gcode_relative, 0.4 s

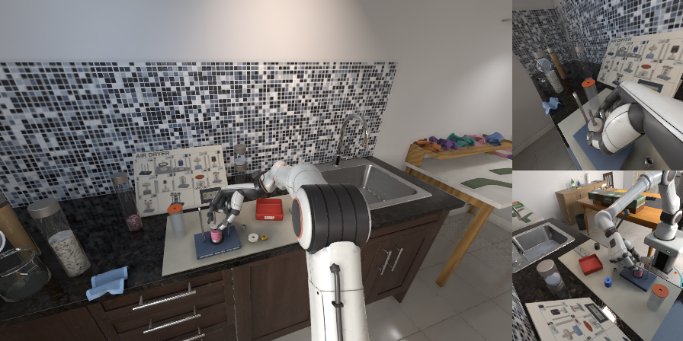R 639 140 101, -41 59 -69, 82 57 0, 18, tips 22 39 176, 22 94 177, 9 64 89, -14 60 80, -31 59 72. Camera 31 135 618, 86 -20 -46, -23 -97 0

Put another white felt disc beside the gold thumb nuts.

G91 G1 X0.0 Y0.0 Z20.6 A0.0 B0.0 C0.0 S2.9
